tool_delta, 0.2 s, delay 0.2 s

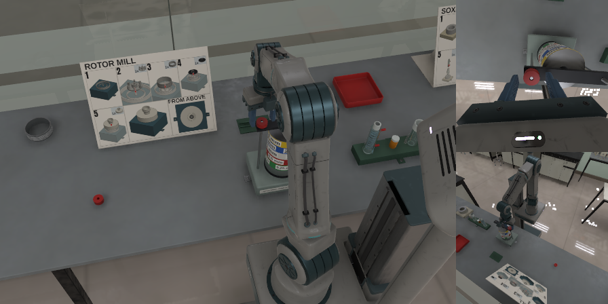R 99 954 882, 0 100 0, 93 0 36, 52. Base. Camera 1238, 0 78 62, 100 0 0

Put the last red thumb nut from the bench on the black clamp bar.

R506475476500501487500 B500500500
